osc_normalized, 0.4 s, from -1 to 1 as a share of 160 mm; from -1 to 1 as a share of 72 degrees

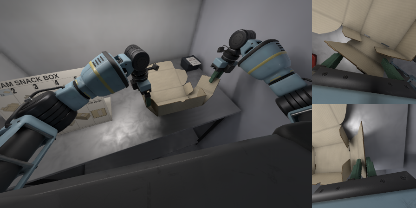R 560 -419 156, -2 17 -99, 12 -98 -17, 15. L 532 -21 139, 2 -3 -100, -96 -27 -1, 110. Base. Head -11 53. Camera 168 -14 544, 59 -12 -80, -19 -98 0

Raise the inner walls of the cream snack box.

[0.000, 0.000, 0.000, 0.000, 0.000, 0.000, 0.73, 0.020, -0.014, -0.120, 0.031, -0.021, -0.072, -1.00, 0.000, 0.000, 0.000, 0.000, 0.000]
